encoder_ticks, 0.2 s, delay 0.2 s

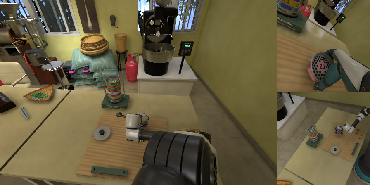R joints -24 42 107 -2 -87 104, 264 -528 59, 0 -7 -100, 5 -100 7, 96, tips 15 -11 122, 21 114 119, 4 110 124, -13 106 122, -28 104 101. Torso joints 453. Base. Head -62 38. Camera 30 -82 748, 37 -69 -62, -88 -47 0
1770,2529,3269,2025,1053,3230,96,15,-11,122,21,114,119,4,110,124,-13,106,122,-28,104,101,453,0,0,2048,1345,2486

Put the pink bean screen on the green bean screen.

1741,2596,3324,2081,1019,3271,93,14,-1,124,21,109,121,4,101,126,-13,106,122,-28,104,101,453,0,0,2048,1347,2485
